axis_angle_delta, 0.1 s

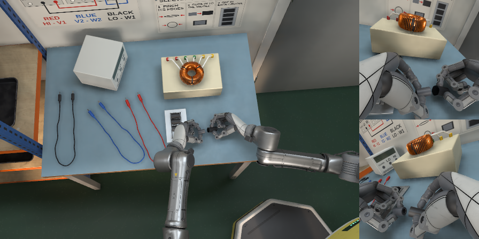R 652 49 20, 30 79 -54, 94 -35 0, 5, tips 17 36 122, 18 66 124, 7 47 78, -11 44 70. L 670 97 20, -25 -68 -69, -94 35 0, 5, tips 17 -35 122, 18 -64 124, 7 -47 71, -11 -45 63. Base. Camera 395 354 1382, 26 -15 -95, -56 -83 -2

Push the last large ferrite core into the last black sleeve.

right position: 0.0 0.0 0.0; gripper: 0.3; thumb: 0.0 0.1 -0.1; index: 0.0 -0.1 -0.1; middle: 0.0 0.0 0.1; ring: 0.0 0.0 0.0
left position: 0.0 -0.1 0.0; rotation: -0.14 0.11 0.98 0.2; gripper: 0.0; thumb: 0.0 -0.4 -0.1; index: 0.0 0.3 -0.1; middle: 0.0 0.0 0.1; ring: 0.0 0.0 0.1
base: 0.0 0.0 0.0
